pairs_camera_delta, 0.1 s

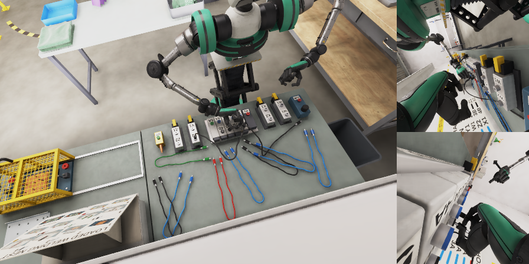R 218 -25 1008, 53 84 -13, 84 -51 17, 3, tips 18 34 107, 18 58 108, 6 46 62, -10 43 56, -22 41 51. L 479 -240 1001, -17 98 -1, 97 17 -19, 12, tips 17 -28 106, 17 -66 108, 6 -44 74, -10 -40 66, -21 -39 59. Base. Camera 992, -9 -45 -89

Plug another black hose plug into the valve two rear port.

R: position x=+0 y=+1 z=+2 grip=-3 thumb thumb_x=+1 thumb_y=+7 thumb_z=-3 index index_x=+2 index_y=-8 index_z=-5 middle middle_x=+0 middle_y=+0 middle_z=+0 ring ring_x=+0 ring_y=+0 ring_z=+0 little little_x=+0 little_y=+0 little_z=+0 | L: position x=+0 y=+0 z=+0 grip=+1 thumb thumb_x=+0 thumb_y=+0 thumb_z=+0 index index_x=+0 index_y=+0 index_z=+0 middle middle_x=+0 middle_y=+0 middle_z=+0 ring ring_x=+0 ring_y=-1 ring_z=+0 little little_x=+0 little_y=+0 little_z=-1 | base forward=+0 left=+0 turn_left=+0.0
